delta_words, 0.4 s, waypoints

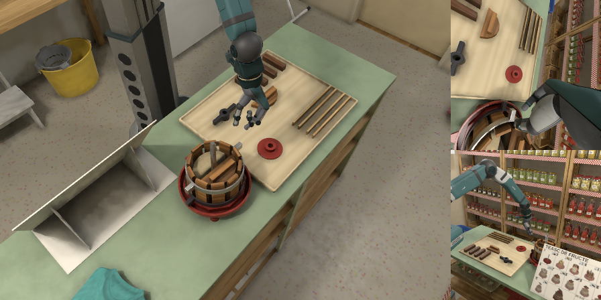R 48 785 624, -47 81 -37, 85 52 5, 10, tips 15 29 125, 15 65 125, 7 44 74. Base. Camera 992, 0 83 56, 100 0 0

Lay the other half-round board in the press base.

R right 26 down 17 away 65 tipaway 9 ccw 29 tipleft 11 open 4t500497500i500503500 B500500500
